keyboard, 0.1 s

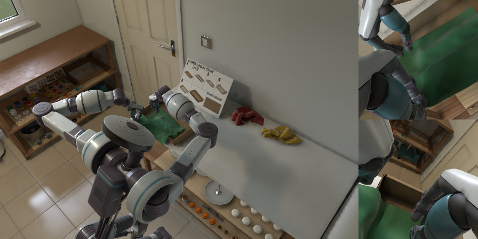R -250 1422 1535, 0 100 0, -52 0 85, 8, tips 22 44 153, 30 72 155, 6 72 155. L -378 1415 1436, -13 98 -12, -73 -17 -66, 0, tips 21 -45 154, 30 -63 155, 6 -62 154. Base. Camera 2293, -4 71 71, 100 6 0

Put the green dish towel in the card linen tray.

R> d7 r4 s1 e1 z4 thumb 0 -1 0 index 0 2 0 middle 0 1 0
